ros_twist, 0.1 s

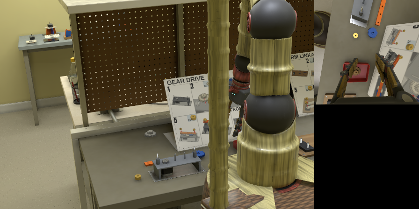R 478 -184 120, 22 10 -97, 96 15 23, 61. Base. Camera -763 663 783, 86 -38 -35, -42 -91 -5

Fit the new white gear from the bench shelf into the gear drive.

twist: {linear: {x: 0.082, y: 0.252, z: 0.027}, angular: {x: 0.21, y: -0.67, z: 0.51}}
gripper: {position: 0.061}
cmd_vel: {linear: {x: 0.000, y: 0.000}, angular: {z: 0.00}}
